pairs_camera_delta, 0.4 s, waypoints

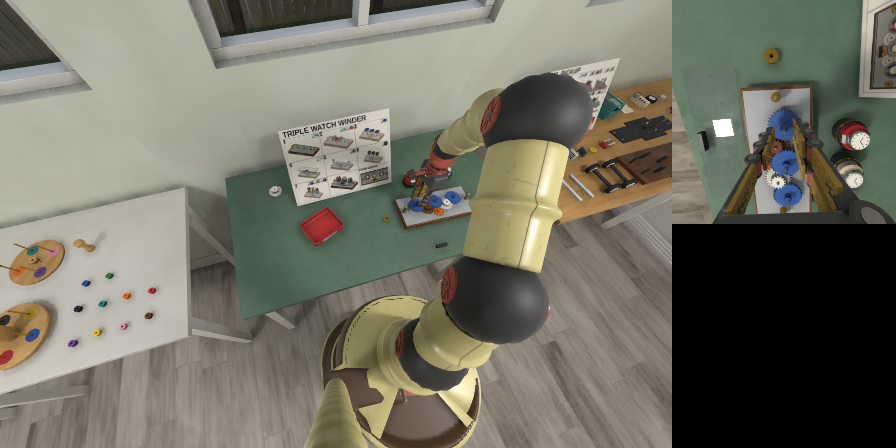R 322 -96 963, 0 47 88, -24 -86 46, 30. Base. Camera 887, 0 -47 -88

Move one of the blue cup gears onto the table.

position x=-1 y=+10 z=+17 rotation rx=+0.1 ry=+0.0 rz=+0.0 | base forward=+0 left=+0 turn_left=+0.0
